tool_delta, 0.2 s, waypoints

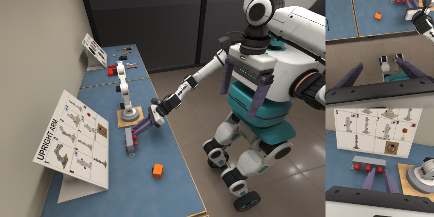R -165 609 590, -79 58 -20, -25 0 97, 32. L 233 313 426, 0 100 0, -29 0 96, 128. Base. Camera 654, -2 62 79, 100 3 0

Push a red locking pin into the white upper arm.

R501501502500500500500 L500500500 B500500500
